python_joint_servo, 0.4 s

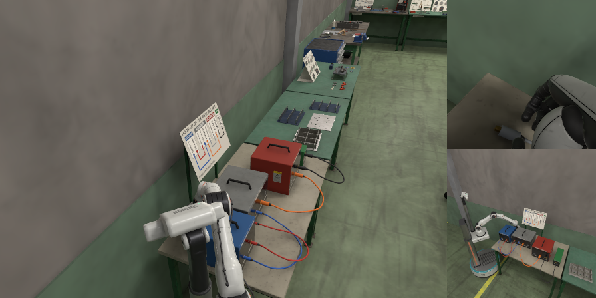R joints 18 48 78 20 62 -90, 697 -82 30, -26 6 -96, 77 62 -17, 17, tips 24 39 154, 24 94 156, 9 62 104, -14 57 93, -30 56 84. Torso joints 559. Base. Camera -497 316 1318, 75 -40 -52, -48 -88 -3
arm.servo_j([0.310, 0.831, 1.363, 0.346, 1.083, -1.579])
arm.gripper.move(0.017)
arm.move_thumb(0.024, 0.039, 0.154)
arm.move_index(0.024, 0.094, 0.156)
arm.move_middle(0.009, 0.062, 0.104)
arm.move_ring(-0.014, 0.057, 0.093)
arm.move_little(-0.030, 0.056, 0.084)
torso.move(0.559)
base.move(0.000, 0.000, 0.000)

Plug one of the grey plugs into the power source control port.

arm.servo_j([0.310, 0.846, 1.367, 0.360, 1.065, -1.587])
arm.gripper.move(0.019)
arm.move_thumb(0.024, 0.037, 0.155)
arm.move_index(0.024, 0.095, 0.156)
arm.move_middle(0.009, 0.062, 0.106)
arm.move_ring(-0.014, 0.057, 0.094)
arm.move_little(-0.030, 0.055, 0.084)
